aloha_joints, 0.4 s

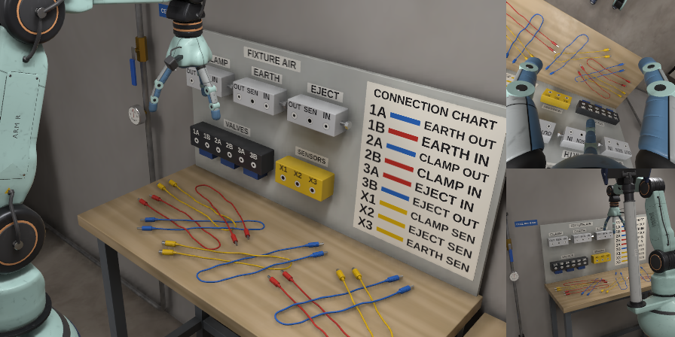R joints -6 4 86 -1 83 -84, 432 43 427, 0 0 -100, 0 100 0, 142, tips 0 -82 147, 71 41 147, -71 41 147. Torso joints 280. Base. Camera -276 -912 880, 61 65 -46, 73 -68 0
[-0.110, 0.062, 1.507, -0.016, 1.440, -1.460, 1.00, 0.000, -0.082, 0.147, 0.071, 0.041, 0.147, -0.071, 0.041, 0.147, 0.280, 0.000, 0.000, 0.000]

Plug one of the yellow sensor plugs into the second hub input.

[-0.115, 0.052, 1.516, -0.017, 1.438, -1.455, 1.00, 0.000, -0.082, 0.147, 0.071, 0.041, 0.147, -0.071, 0.041, 0.147, 0.280, 0.064, -0.028, 0.059]
